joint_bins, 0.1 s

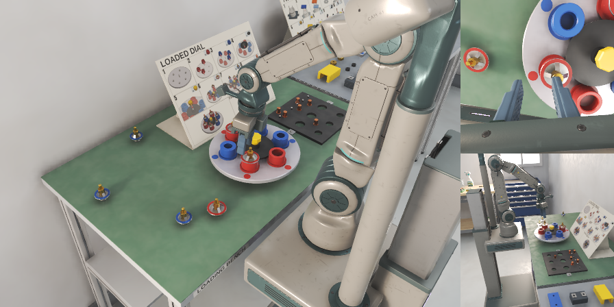R joints -15 -10 -14 139 -2 44 -13, 349 0 152, 10 2 -99, 26 -97 0, 36. Torso joints 488. Base. Camera -211 710 885, 50 -58 -64, -76 -65 0

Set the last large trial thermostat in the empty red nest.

122 134 138 128 129 126 144 83 128 128 128 128
